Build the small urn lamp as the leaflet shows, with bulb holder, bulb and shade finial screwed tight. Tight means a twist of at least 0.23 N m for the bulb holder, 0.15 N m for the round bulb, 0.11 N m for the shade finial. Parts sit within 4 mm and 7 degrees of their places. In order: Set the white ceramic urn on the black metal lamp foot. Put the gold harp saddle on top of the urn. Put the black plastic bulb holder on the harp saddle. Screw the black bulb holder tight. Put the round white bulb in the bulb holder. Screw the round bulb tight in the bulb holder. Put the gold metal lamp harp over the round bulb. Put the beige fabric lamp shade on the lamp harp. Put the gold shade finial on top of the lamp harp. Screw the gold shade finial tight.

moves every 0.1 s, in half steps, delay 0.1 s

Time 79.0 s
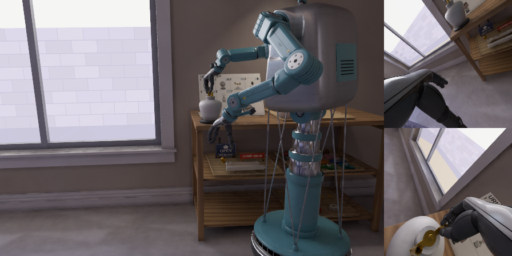C513 R521543691498600496441502581001t515538625i524555626m506553625e609486683 L527586558500600500564500423096t515512623i521394624m504394625e586506493

Ri499495498m500497498
hold
hold
Rt500504499i499498500m500499500
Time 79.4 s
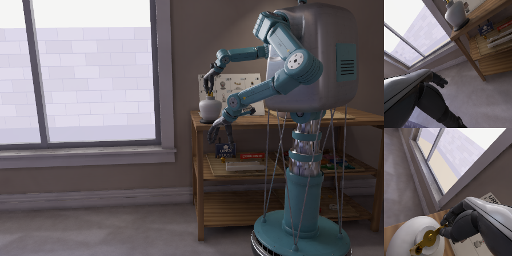C513 R521543691498600496441502581001t515538625i524555625m506553625e609486683 L527586558500600500564500423096t515512623i521394624m504394625e586506493

Rt500501500i500501500m500500501
Rt500499500i500501500m500501500
Rt500498500i500502500m500501500
Rt500498500i500502500m500502500
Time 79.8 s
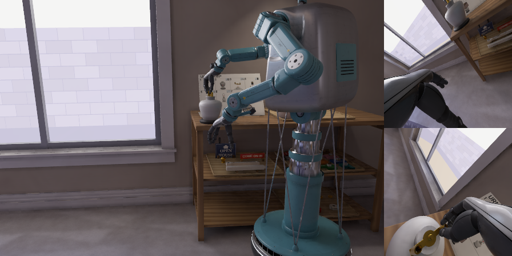C513 R521543691498600496441502581005t515536625i525557626m506554626e609486683 L527586558500600500564500423096t515512623i521394624m504394625e586506493

Rt500497500i500503500m500503500
Rt500493499i500508499m500511499
Rt500492499i499508499m500511499
Ri499506500
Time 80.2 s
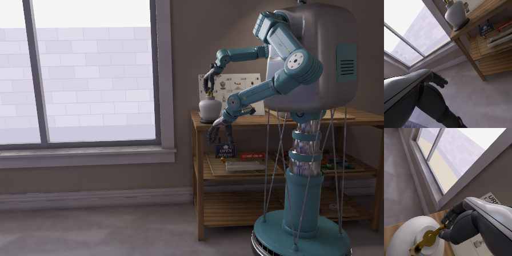C513 R521543691498600496441502580019t515530624i524564625m506563625e609486683 L527586558500600500564500423096t515512623i521394624m504394625e586506493

Rt500497500
hold
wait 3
R500480500504500499500
R502458500508500497500
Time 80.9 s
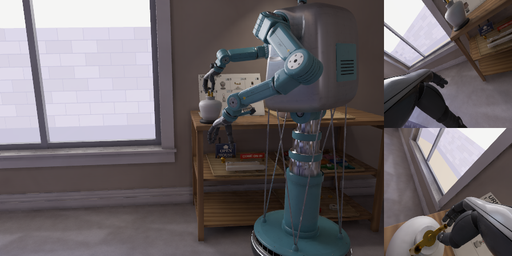C513 R521543691499600496441502580025t515527624i524567625m506566625e609486683 L527586558500600500564500423096t515512623i521394624m504394625e586506493

R515436506508502497500
R536430512t500498500i500502500m501503500e527462539
R570434527500510500500t500497500i500503500e554464560
R600448538498520500500i500502500e575476567
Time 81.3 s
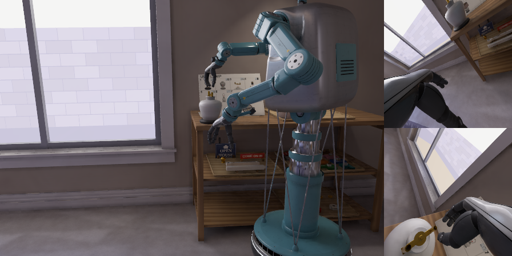C513 R526530693499600501442499581027t515526624i524568625m506568625e615479691 L527586558500600500564500423096t515512623i521394624m504394625e586505493

R619464545500526498500t500496500i500504500m500504500e589486565
R627476546500526498500i500502500m500502500e596492558
R627484546498526498500t500495500i500505500m500505500e599496552
R625490546498526498500t501498500i500502500m500502500e598498542
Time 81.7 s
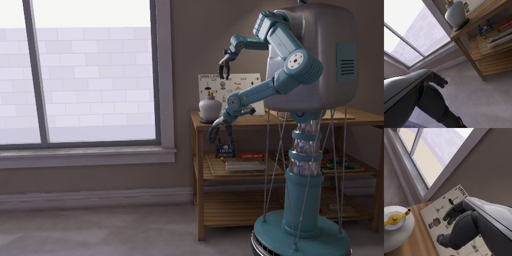C513 R551522702499600501457499590034t515522624i524571626m507571625e635477704 L527586558500600500564500423096t515512623i521394624m504394625e586505493

R621496549500526498500t501495500i500505500m500505500e599498532
R621498549500526498500t500498500i500502500m500502500e602498523
R623502549498528498500t500494500i500506500m500506500e603500517
R623506547498528498500t500498500i500502500m500502500e606500510
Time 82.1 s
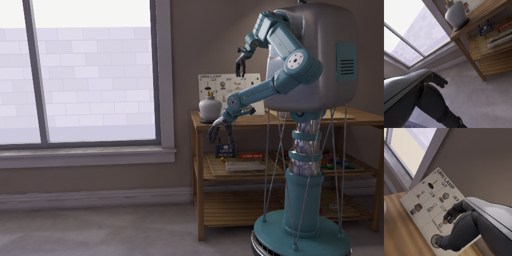C513 R576521712499600501475499597043t515518624i524576626m507576625e657477709 L527586558500600500564500423096t515512623i521394624m504394625e586505493

R621510545500526498500t500494500i500506500m500505500e605498503
R620512543500526498500i500504500e606498492
R620516543500526498500e605496484
R621518547500526498500
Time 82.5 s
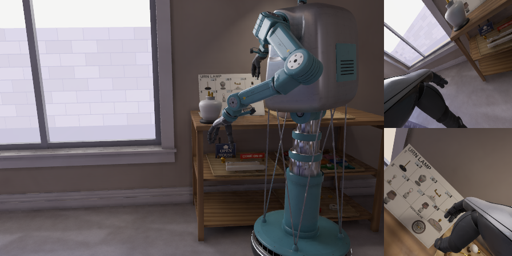C513 R602523722499600501494499600054t515512624i524582626m507581625e679476708 L527586558500600500564500423096t515512623i521394624m504394625e586505493

R623522549498526498500
R625522550500526500500
R623526549500526500500
R621532547500526498500
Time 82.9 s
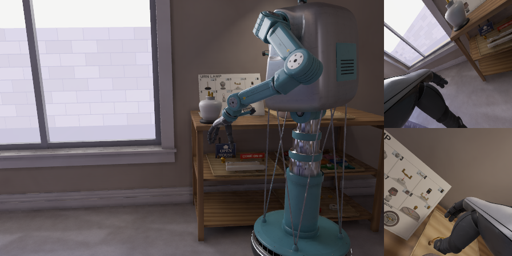C513 R628528732499600500513500599055t515512624i524582626m507582625e701474700 L527586558500600500564500423096t515512623i521394624m504394625e586505493

R617538545500526498500
R615544544500526500500
R612552542500526500500
R610562542500526500500
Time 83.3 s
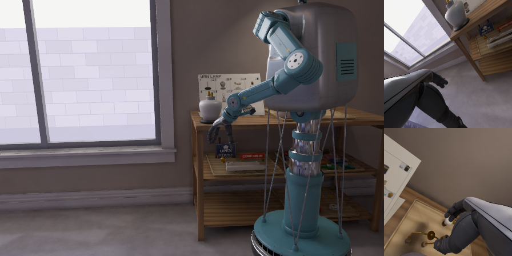C513 R653536741500600500531500595055t515512624i524582626m507582625e713471691 L527586558500600500564500423096t515512623i521394624m504394625e586505493

R602574539502524500500
R591586533502524500500
R572596525500520500500
R551598518500514500500
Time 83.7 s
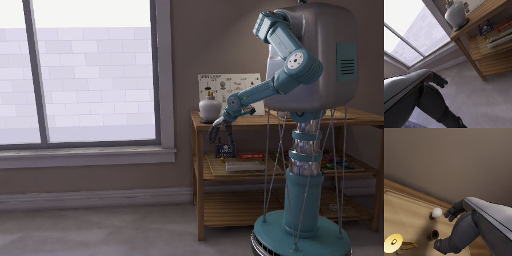C513 R673553749500600500547500588055t515512624i524582626m507582625e716473689 L527586558500600500564500423096t515512623i521394624m504394625e586505493

R525582509
R508558501502502500500
R500532498
R500514500
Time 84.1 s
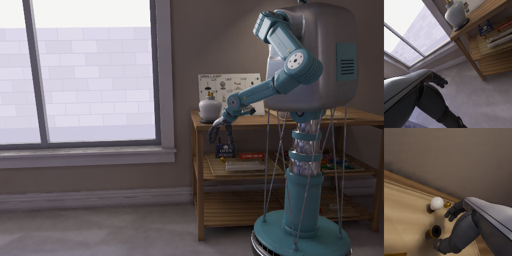C513 R678568750500600500551500586055t515512624i524582626m507582625e712477692 L527586558500600500564500423096t515512623i521394624m504394625e586505493

hold
hold
hold
R498508500
R496518502
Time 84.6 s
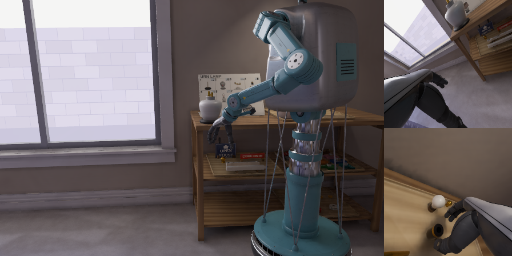C513 R678569750500600500551500586055t515512624i524582626m507582625e712478692 L527586558500600500564500423096t515512623i521394624m504394625e586505493

R496530502500500498500e483510512
R498534502
R498524502
R502514500
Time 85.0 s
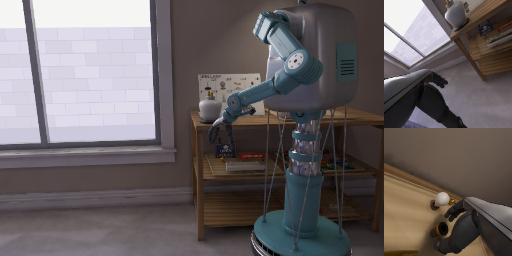C513 R678575751500600500551500586055t515512624i524582626m507582625e709480694 L527586558500600500564500423096t515512623i521394624m504394625e586506493

R500506500
hold
hold
Rt500504500i500497500m500497500
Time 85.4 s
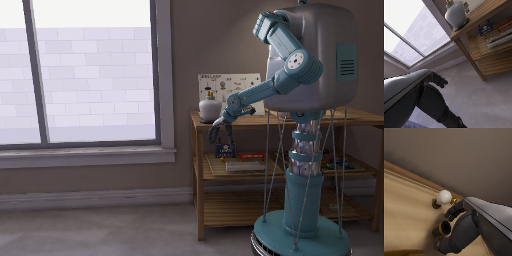C513 R678576751500600500551500586055t515512624i524582626m507582625e708481694 L527586558500600500564500423096t515512623i521394624m504394625e586506493

Rt500506500i500495500m500495500
Rt500506500i500495500
Rt500505500i500495500m500495500
Rt500504500i500495500m500495500
Rt500503500i500494500m500495500
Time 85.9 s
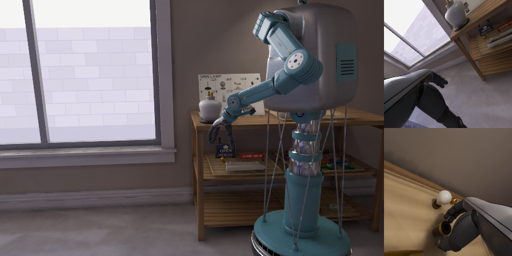C513 R678576751500600500551500586042t515518624i524576626m507575625e708481694 L527586558500600500564500423096t515512623i521394624m504394625e586506493

Rt500503500i500494500m500495500
Rt500504500i500494500m500495500
Rt500504500i500494500m500495500
Rt500504500i500494500m500495500
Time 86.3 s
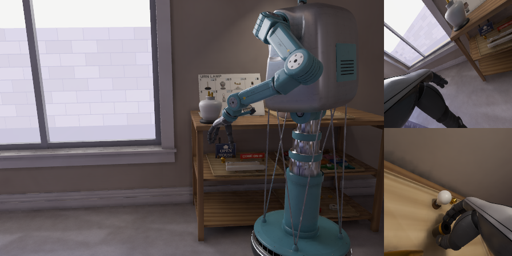C513 R678576751500600500551500586031t515522624i524568626m507569625e708481694 L527586558500600500564500423096t515512623i521394624m504394625e586506493

Rt500504500i500494500m500495500
Rt500504500i500494500m500495500
Rt500499500i500499500m500498500
Rt500506499i499497499m499498499
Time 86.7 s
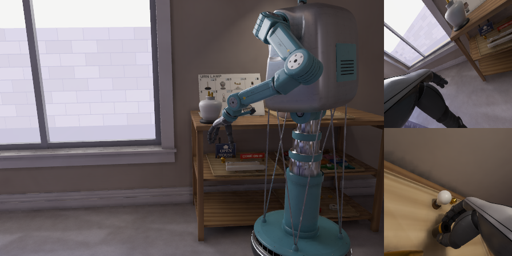C513 R678576751500600500551500586024t515524625i524563626m507564626e708481694 L527586558500600500564500423096t515512623i521394624m504394625e586506493

Rt501513497i499494498m499496498
Rt501518495i499492497m499494497
hold
Ri499491497m500493498
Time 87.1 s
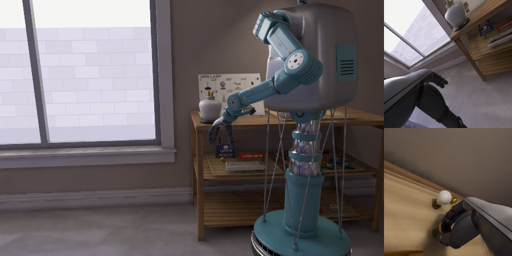C513 R678576751500600500551500586022t515527624i524563626m506564625e708481694 L527586558500600500564500423096t515512623i521394624m504394625e586506493

R500496500i498490497
R500486500t502515496
R500468500m500492497
R500446500
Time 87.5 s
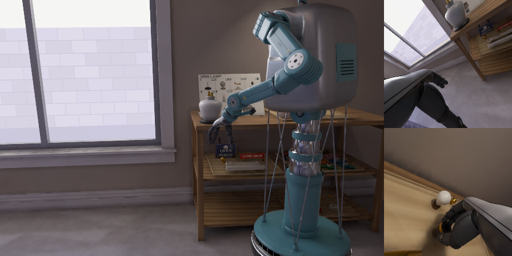C513 R678574751500600500551500586022t515527624i524563625m506564625e709479694 L527586558500600500564500423096t515512623i521394624m504394625e586506493

R500428500
R500416500
R500412498
R500412500
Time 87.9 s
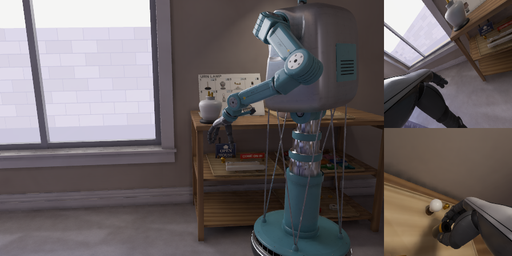C513 R678559751500600501551499586022t515526624i524563625m506563625e716473689 L527586558500600500564500423096t515512623i521394624m504394625e586506493

R500412500
R498410500
R498410500
R498412500
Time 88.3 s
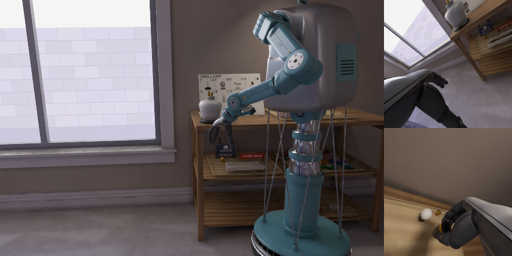C513 R678540751500600501551499586022t515526624i524563625m506563625e720468685 L527586558500600500564500423096t515512623i521394624m504394625e586506493

R500414500
R500412500
R500408500
R500406502
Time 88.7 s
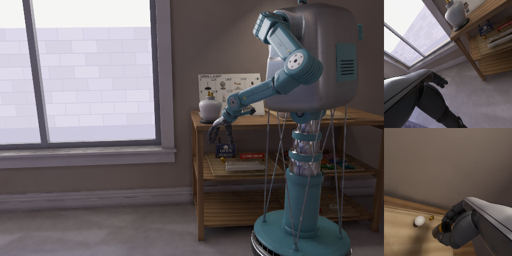C513 R678521751500600500551499586022t515526624i524562625m506563625e722466683 L527586558500600500564500423096t515512623i521394624m504394625e586506493

R500420502
R498442500
R498466500
R500486500
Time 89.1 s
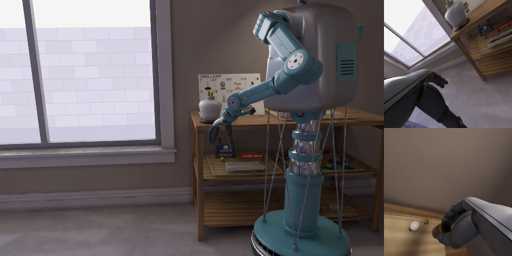C513 R677506751500600500551500586021t515526624i524562625m506563625e722465683 L527586558500600500564500423096t515512623i521394624m504394625e586506493

hold
hold
B502502504
B509510517
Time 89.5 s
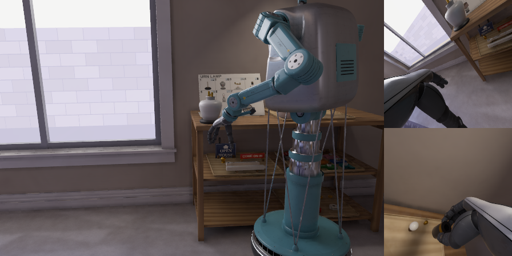C513 R677505751500600500551500586021t515526624i524562625m506563625e721465684 L527586558500600500564500423096t515512623i521394624m504394625e586506493

B518520534
B525529550
B530534560
B531536563
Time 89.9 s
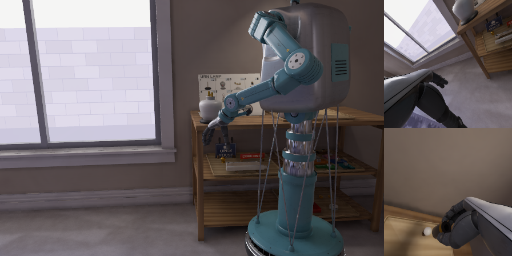C513 R645505756500600500541500591021t515527624i524562625m506563625e691465695 L518586547500600500573500431096t515512623i521394624m504394625e584506488

B530535560
B526530551
B519521537
B509510519
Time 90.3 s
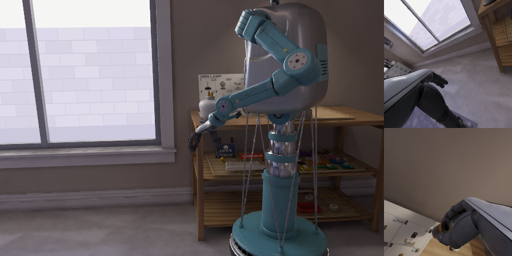C513 R596505755501600500525500597021t515527624i524562625m506563625e656465704 L507587528500600500583500445096t515512623i521394624m504394625e582505482

hold
hold
hold
hold
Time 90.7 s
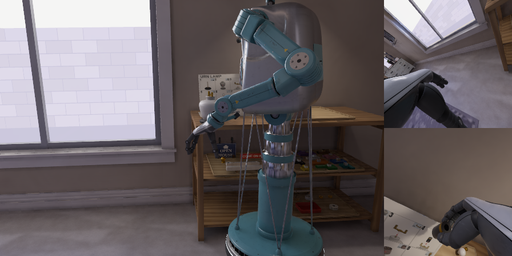C513 R592505755500600500523500597021t515527624i524562625m506563625e654465704 L507586526500600500584500446096t515512623i521394624m504394625e583506482

hold
hold
R500496500
R495482495500498500500
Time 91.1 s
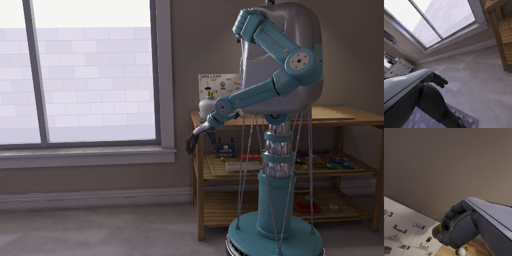C513 R592505755500600500523500597021t515527624i524562625m506563625e654465704 L507586526500600500584500446096t515512623i521394624m504394625e582506482

R488468487500492500500
R476464473500472500500
R465470462498450500500
R456480455500436500500
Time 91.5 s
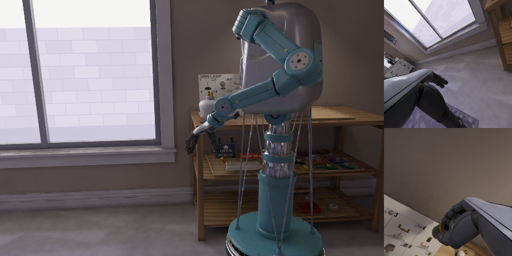C513 R588499751500600500509500600021t515527624i524562625m506563625e655464703 L507586526500600500584500446096t515512623i521394624m504394625e582506482

R453488452500430500500
R451496450500430500500
R451502448498430502500
R451506446498428502500
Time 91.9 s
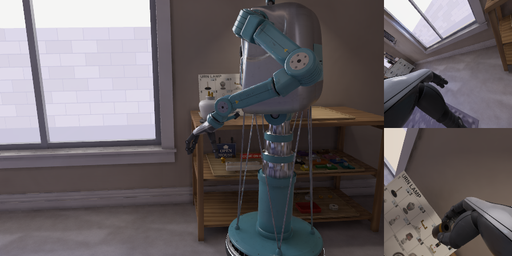C513 R578497741501600501461500592021t515527624i524562625m506563625e658463701 L507586526500600500584500446096t515512623i521394624m504394625e582506482

R451510446498428500500
R451512446500430500500
R453514446498430500500
R453514448498430500500
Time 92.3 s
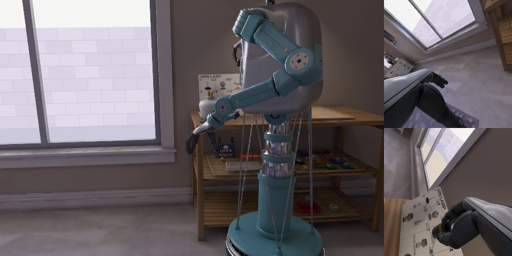C513 R568499730500600501420500560021t515527624i524562625m506563625e657464702 L507586526500600500584500446096t515512623i521394624m504394625e582506482

R451516450498430500500
R449516452498428502500
R449518452500428502500
R451518452500430500500
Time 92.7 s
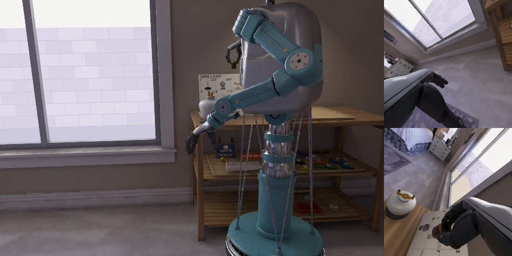C513 R558502719500600500401500513021t515527624i524562625m506563625e650466706 L507586526500600500584500446096t515512623i521394624m504394625e582506482

R453518452500430500500
R456522453500430500500
R456526453500430500500e429516525
R454528454500428500500e420516522
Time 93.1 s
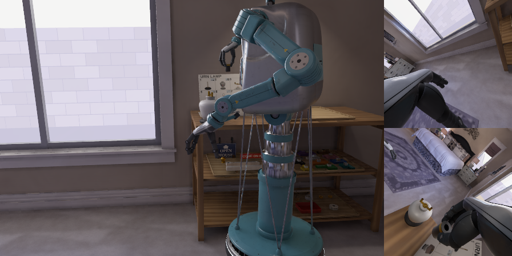C513 R548507709500600500407500463021t515527624i524562625m506563625e637470712 L507586526500600500584500446096t515512623i521394624m504394625e582506482

R453528452500428500500e414518519
R453532452500430500500
R453530452500430500500
R456532453500430500500
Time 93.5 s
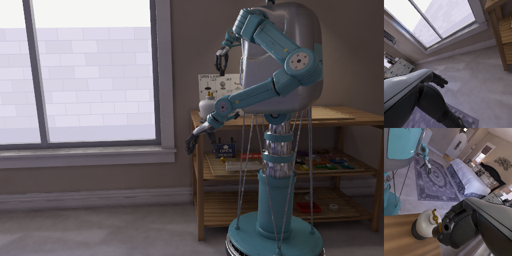C513 R538513699500600500438500421021t515527624i524562625m506563625e617475715 L507586526500600500584500446096t515512623i521394624m504394625e582506482

R458536453500430500500
R458540455500430500500
R458544457500430500500e398518479
R461550461502436502500
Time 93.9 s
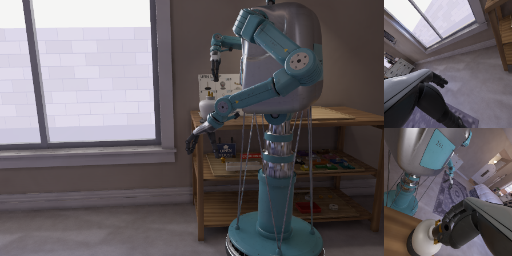C513 R529521689500600499485499401021t515527624i524562625m506563625e596480712 L507586526500600500584500446096t515512623i521394624m504394625e582506482

R463550464502446502500
R477546475500466500500
R488538487
R498524496
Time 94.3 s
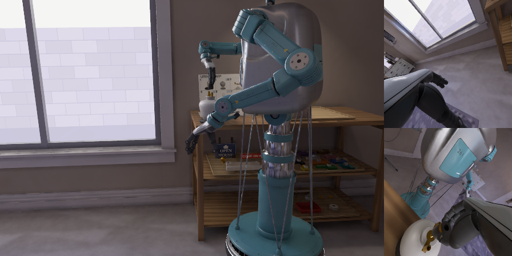C513 R522531683500600499518499402021t515527624i524562625m506563625e584484708 L506586526500600500584500446096t515512623i521394624m504394625e582506482

R500510498
R498504496
hold
hold
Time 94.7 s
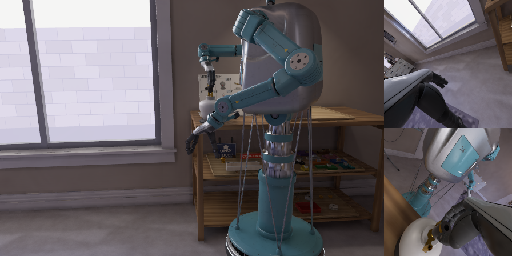C513 R522534682500600500518500402021t515527624i524562625m506563625e584485707 L507586526500600500584500446096t515512623i521394624m504394625e582506482

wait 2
R502502502
R502506504
R502508504
R502508502502500500500
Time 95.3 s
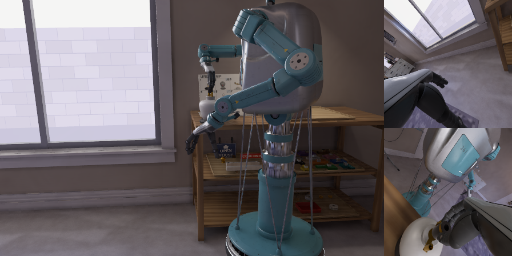C513 R522535683500600500518500402021t515527624i524562625m506563625e584485707 L507586526500600500584500446096t515512623i521394624m504394625e582506482

hold
R500504500
R500504500500504500500
R500504498500512500500
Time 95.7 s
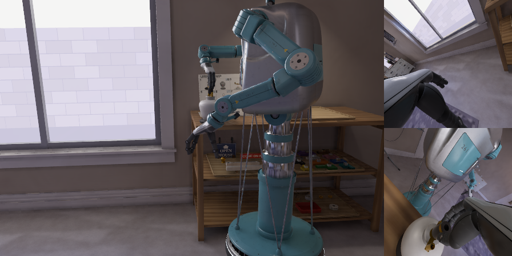C513 R523536683500600500517500401021t515526624i524562625m506563625e584485707 L507586526500600500584500446096t515512623i521394624m504394625e582506482

R500502498500522500500
R498502500500530500500
R498502502500536502500
R499500504500542502500e538494513
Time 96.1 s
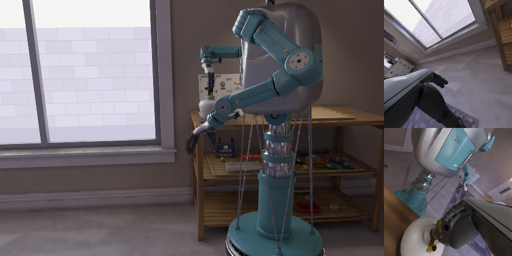C513 R522536682500600501497501400021t515526624i524562625m506563625e589486709 L507586526500600500584500446096t515512623i521394624m504394625e582506482

R501498504498544500500e540492515
R502498504498544500500
R502500502500542500500
R502498500500542500500
